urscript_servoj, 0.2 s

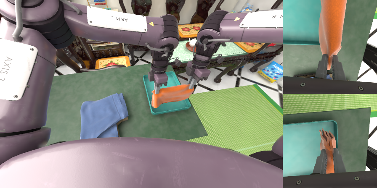R joints 130 37 -135 101 -76 34 38, 454 -257 960, -20 -4 -98, -95 -22 21, 13. L joints 115 1 -108 87 -72 37 100, 413 -69 963, -21 -4 -98, -95 -23 21, 10. Torso joints 680. Base. Head 2 58. Camera 126 1 1377, 53 2 -85, 4 -100 0
servoj([2.2658, 0.6513, -2.3644, 1.7587, -1.3265, 0.6008, 0.6690]) # right
rq_move(226) # right
servoj([1.9995, 0.0158, -1.8851, 1.5181, -1.2496, 0.6492, 1.7497]) # left
rq_move(232) # left
set_torso([0.680])
set_base([0.000, 0.000, 0.0000])
set_head([0.0373, 1.0039])

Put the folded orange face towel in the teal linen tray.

servoj([2.2663, 0.6518, -2.3642, 1.7595, -1.3264, 0.6002, 0.6705]) # right
rq_move(235) # right
servoj([1.9999, 0.0163, -1.8850, 1.5187, -1.2493, 0.6493, 1.7482]) # left
rq_move(239) # left
set_base([0.000, 0.000, 0.0001])
set_head([0.0384, 1.0040])
